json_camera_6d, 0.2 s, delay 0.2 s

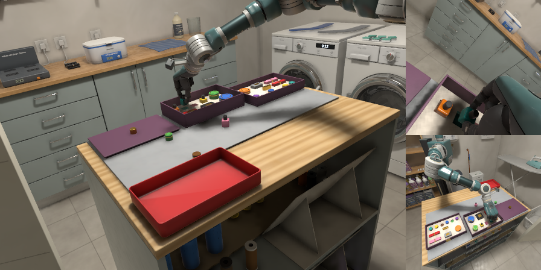R -69 -135 1137, 7 86 51, -58 -38 72, 10, tips 15 29 124, 15 63 125, 7 45 62, -10 43 56, -22 42 51. Base. Camera 449, -10 -89 -45
{"arm": {"position": [-0.069, -0.135, 1.137], "rotation": [-0.814, 0.345, -0.467, -0.576, -0.382, 0.722], "gripper": 0.010, "thumb": [0.015, 0.029, 0.124], "index": [0.015, 0.063, 0.125], "middle": [0.007, 0.045, 0.062], "ring": [-0.010, 0.043, 0.056], "little": [-0.022, 0.042, 0.051]}, "base": [0.000, 0.000, 0.000]}

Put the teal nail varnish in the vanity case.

{"arm": {"position": [-0.069, -0.128, 1.140], "rotation": [-0.816, 0.342, -0.467, -0.575, -0.386, 0.722], "gripper": 0.000, "thumb": [0.016, 0.040, 0.121], "index": [0.017, 0.053, 0.122], "middle": [0.007, 0.044, 0.063], "ring": [-0.010, 0.043, 0.056], "little": [-0.021, 0.042, 0.051]}, "base": [0.000, 0.000, 0.000]}
